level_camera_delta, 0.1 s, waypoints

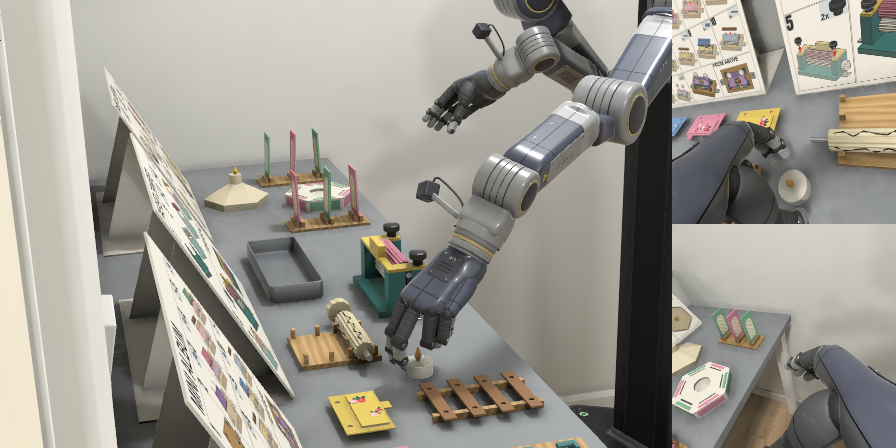R 186 481 2132, -64 74 -22, -29 4 96, 96, tips 15 -12 123, 21 106 124, 4 106 125, -13 107 122, -28 104 102. L 85 594 1328, -13 98 14, 69 -1 72, 56, tips 15 -11 124, 24 -82 125, 6 -82 125, -10 -40 66, -22 -39 60. Base. Camera 630, -1 30 95, 100 4 0

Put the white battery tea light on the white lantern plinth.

R500500500500500500500 L501512500499500501501t500500500i500499500m500500500r500500500l500500500 B500500500
